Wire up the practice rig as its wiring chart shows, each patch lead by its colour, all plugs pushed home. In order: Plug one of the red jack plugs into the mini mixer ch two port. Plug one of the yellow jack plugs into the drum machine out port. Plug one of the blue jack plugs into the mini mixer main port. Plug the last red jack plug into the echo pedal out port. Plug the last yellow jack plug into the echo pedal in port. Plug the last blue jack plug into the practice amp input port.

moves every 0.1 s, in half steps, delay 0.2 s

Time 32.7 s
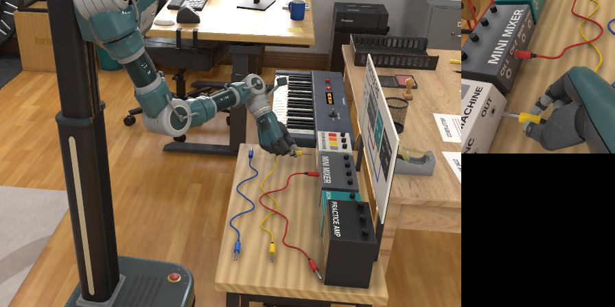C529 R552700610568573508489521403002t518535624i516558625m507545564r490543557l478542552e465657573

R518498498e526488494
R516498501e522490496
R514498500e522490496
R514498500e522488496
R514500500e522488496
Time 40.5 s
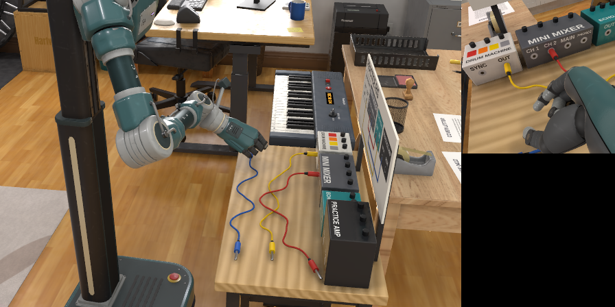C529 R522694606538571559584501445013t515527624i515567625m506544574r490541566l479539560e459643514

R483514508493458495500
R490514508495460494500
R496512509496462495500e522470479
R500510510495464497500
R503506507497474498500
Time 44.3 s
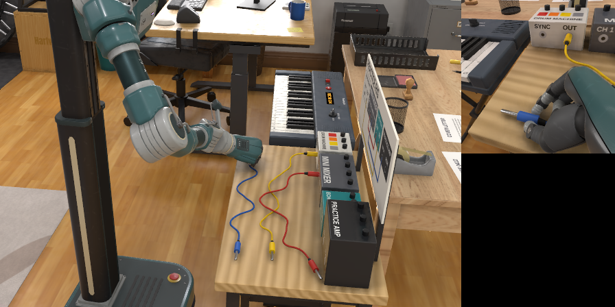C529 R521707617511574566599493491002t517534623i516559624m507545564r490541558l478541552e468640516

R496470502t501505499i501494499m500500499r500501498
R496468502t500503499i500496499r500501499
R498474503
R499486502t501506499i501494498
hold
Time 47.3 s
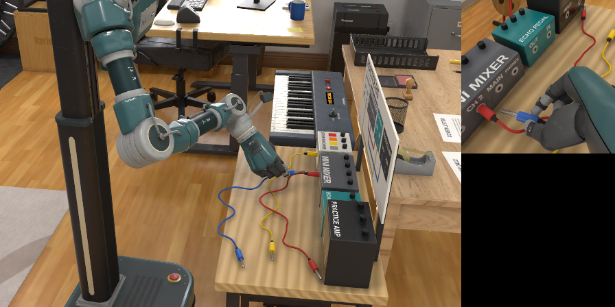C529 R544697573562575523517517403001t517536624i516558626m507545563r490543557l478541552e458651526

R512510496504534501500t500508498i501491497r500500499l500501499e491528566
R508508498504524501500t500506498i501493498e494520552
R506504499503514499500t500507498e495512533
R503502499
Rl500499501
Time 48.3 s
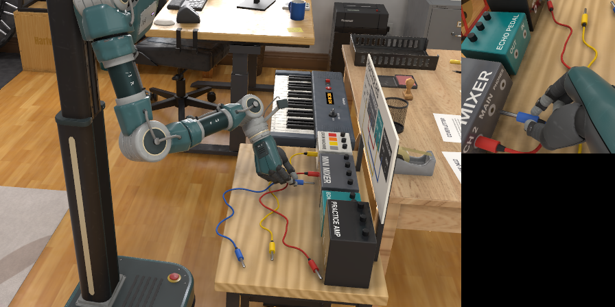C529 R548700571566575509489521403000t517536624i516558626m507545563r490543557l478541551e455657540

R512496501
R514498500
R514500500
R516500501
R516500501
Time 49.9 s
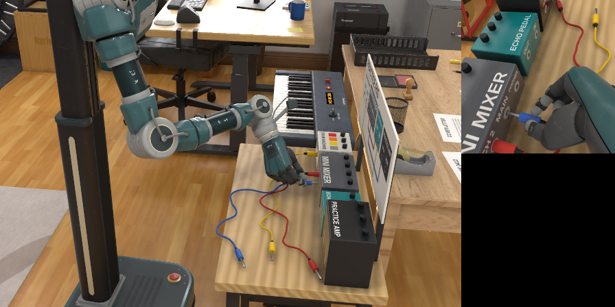C529 R554700571566575509489521403001t516535624i516559626m507545563r490543557l478541552e460656543

R479506505t500494500i499506500m500500502r500500501l500500501
R473504504i499506500m500499505r500500503l501499504
R473504504t499497501i499504500m500499504r500500504l501499503
Ri500501500m499499507r500498506l501498504
Ri500499500l501498503
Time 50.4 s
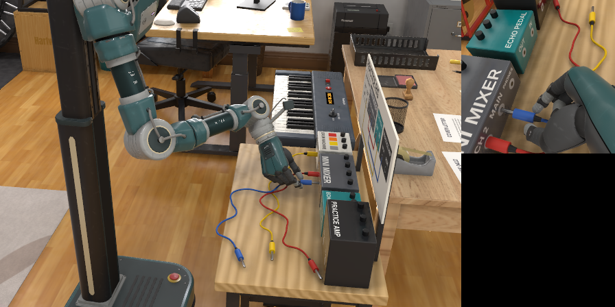C529 R551701571566575509489521403010t516530624i515565626m507544566r490542559l478540554e456657542

Rm500500505r500500502
Rr500500502l500500502
Rt500505500i500496500m500501502r500499502l500501502
R497498501t500507500i501494500
R496500499i501494500
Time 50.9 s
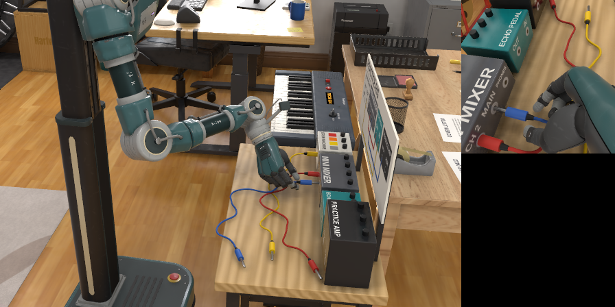C529 R550701571566575509489521403009t515530625i515564626m507543573r490541565l479539558e456658542

R496500499t500506500i501494500m500500501
Rt500506500i501494500
Rt500506500i501494500
R499498502t500503499i501494499
R499496502t500508498i500494498m500500499
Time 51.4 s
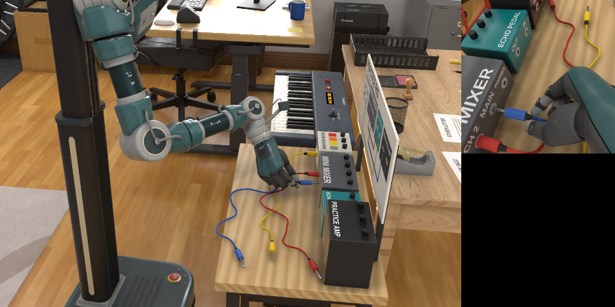C529 R549701571566575509489521403000t515538625i516557626m506544574r490540566l479539559e455658542

R502494501t501513496i501489496m500500497r500501498l500500498
R506496502t501517495i502486495r500500497
R509498501m500500497l501500497
R517498500m500500497r500500497
R523498499m500500497r500500497l501501498e522494500
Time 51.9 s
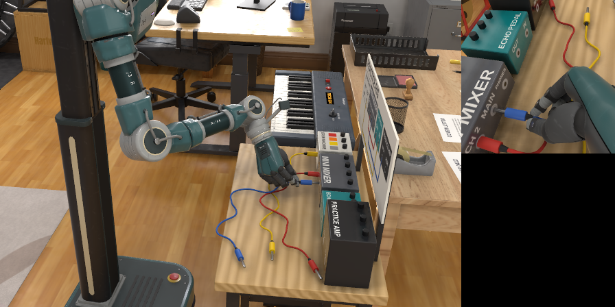C529 R550701571566575509489521403000t514540625i516556626m506544572r490540563l479539557e456657542

R530498499m500500497l500500498
R531500497m500500497r500500497l500500498
R535498495
R537496496m500500497r500501497l500501498
R534496496
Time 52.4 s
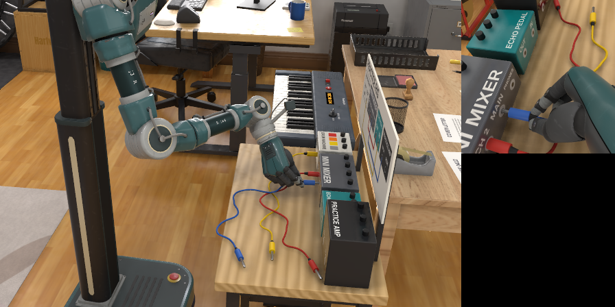C529 R553701571565575509489521403000t511541625i516556626m506544567r491540560l479540554e460656543

Rm500500497l500501498
R508498498m500501498r499501498
R501498498
R496498499
R492498502m500500499r500502499l500501499
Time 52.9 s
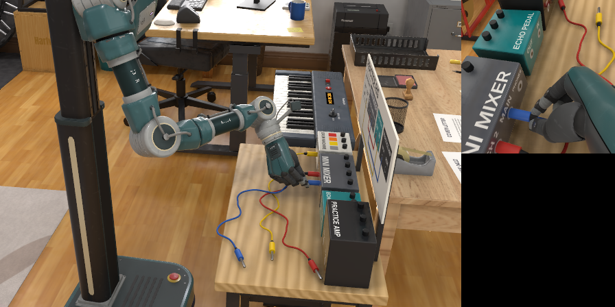C529 R556701570565575509489521403000t511540625i516556626m506545564r490541557l479541552e461656543

hold
R494496501t504513496i502488496
Rt503514495i502487495
Rt504515495i503486495
hold
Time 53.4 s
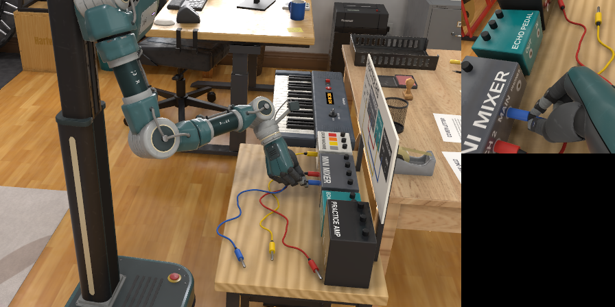C529 R555701571566575509489521403000t513540625i516555626m506545563r490543556l478542551e460657543

R494498501t503508497i501492497m500500502r500499502l500499501
R493498503t502497499i499503499m500499506r500498506l501498505
R492496502t501489499i498510499m500497509r500499506l500499506
R491494503t501488499i498512499m500499505r500498508l501498507
R493494503t501489500m500500502r500499505
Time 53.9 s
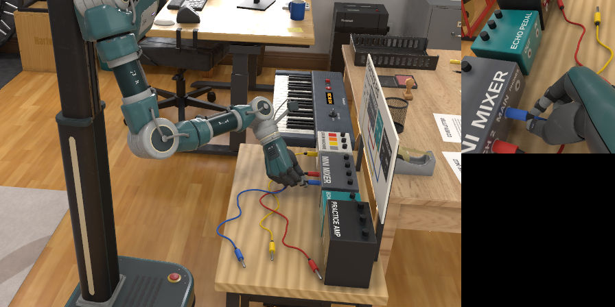C529 R554701571566575509489521403000t515536625i516558625m506543568r490541560l478540555e459657543

R496494502t500495500i499504500m500500502
R496492499t500499500m500500502r500500501l500500501
R494488498497498501500m500500502r500500501
R492484494489490505500m500500502e505492479
R491480492481482506500
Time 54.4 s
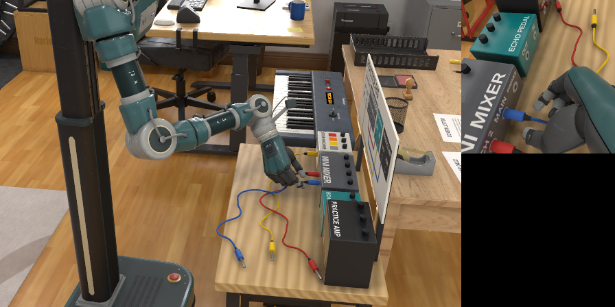C529 R553699570566575509490520403013t515527624i515567625m507543572r490540566l479539559e458657542

R490476486476476510500m500501502
R489476480473474511500
R491474474472472512500
R490476469472472512500
R491476460472474512500
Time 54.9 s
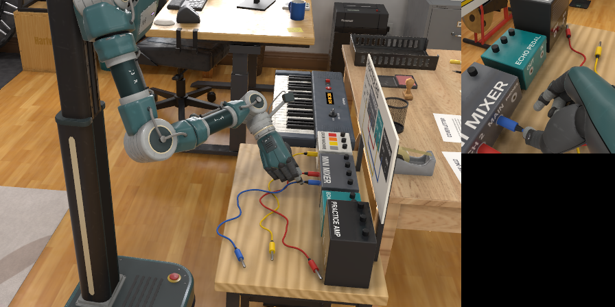C529 R551694566558581505509500400013t515527624i515567625m507544574r490540566l479539559e459653533

R490478454472474512500e500470440
R492480448472472512500
R493484447472472512500
R494488445473472511500
R494488445473472511500
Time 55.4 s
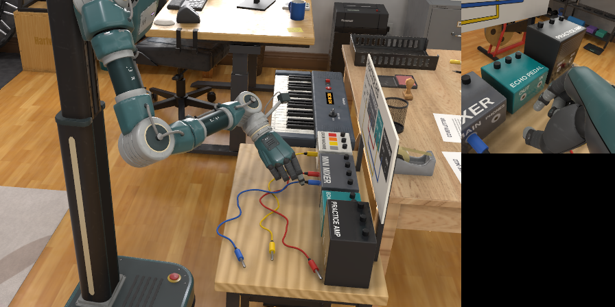C529 R548689551547588496536477410013t515527624i515567625m507544574r490540566l479539559e459646519

R495488443472472512500
R496490446472474512500e491456446
R497492444472474512500
R498494443472472512500
R499498441472472512500
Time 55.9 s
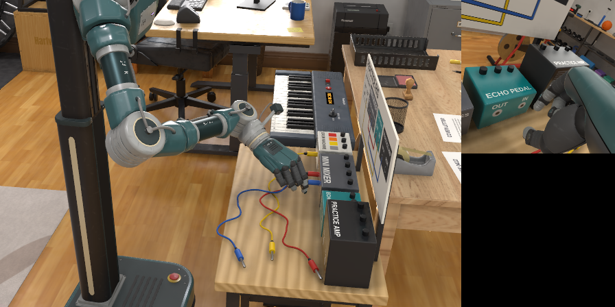C529 R547687538540590486557463427013t515527624i515567625m507544574r490540566l479539559e456636505

R498498443473472511500
R498500443473474511500
R499500444473472511500
R499502444472472512500
R498504446472472512500e489458470
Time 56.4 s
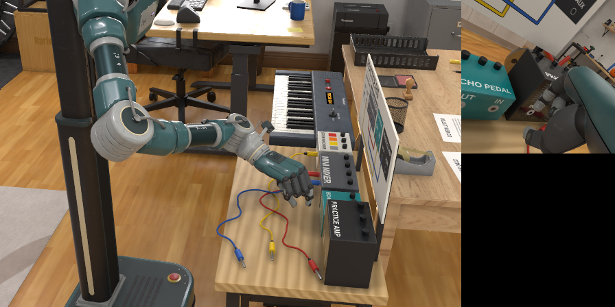C529 R547687520536589472578455456013t515527624i515567625m507544574r490540566l479539559e451626495

R499506448474474514500
R499508451473474511500
R500510457473472511500
R501512460472472512500
R500512464472472512500
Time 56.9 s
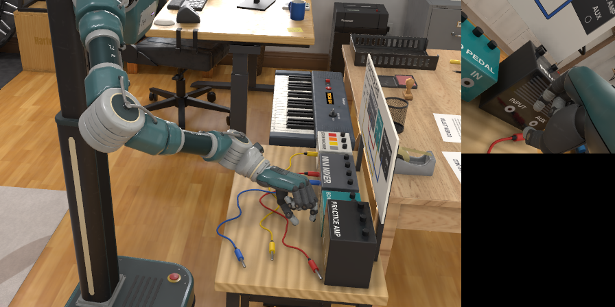C529 R548689508535585460589457484013t515527624i515567625m507544574r490540566l479539559e448618489

R500514468473472511500
R500512471473472511500
R501514477472474512500
R501516481472474512500
R500516486474472514500
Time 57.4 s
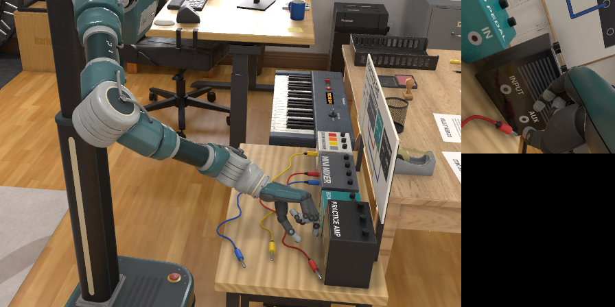C529 R548692499537578449593467516013t515527624i515567625m507544574r490540566l479539559e448614487

R501514488475472512500
R500512493473472511500
R499512497473474511500e511492498
R500508500476476510500
R500506500483484508500
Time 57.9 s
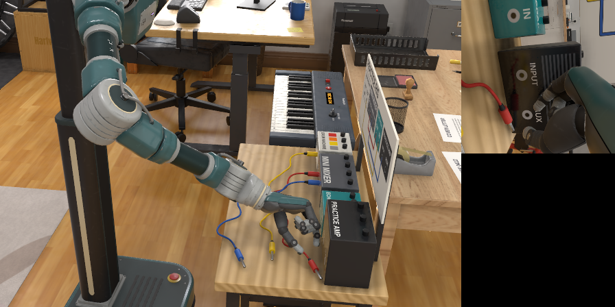C529 R549696496542569441588484545013t515527624i515567625m507544574r490540566l479539559e449613487

R497504501492490504500
R499502502497496501500
R499498502
hold
hold
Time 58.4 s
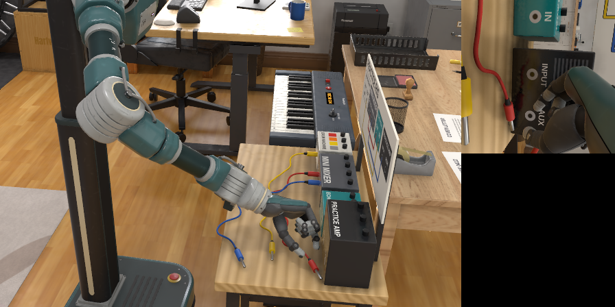C529 R549697495545565439584491553013t515527624i515567625m507544574r490540566l479539559e450612487

hold
hold
hold
R498496503
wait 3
R503504502t500501500
R506510502499502502500t500505499i501495499m500500499r500500499l500500499
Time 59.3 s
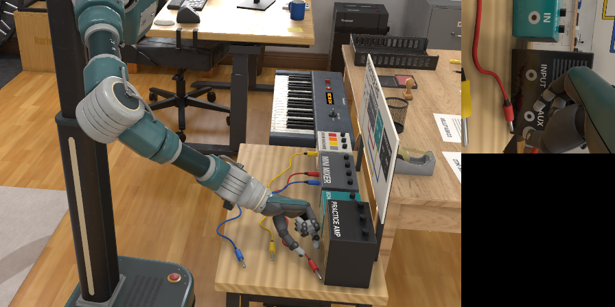C529 R549697495545565439584491553013t515527624i515567625m507544574r490540566l479539559e450612487

R509522504t500502500i500499500m499500500r499500500l501500500
R509530504t500502500i500498500r499500500
R507536505t501505499i501496499m500500498r500500499l500500499
R502532504t500499500i500501500m500500501r501500500l500500501
R501524503t500503499i500497499m500500499r500500499l500500499
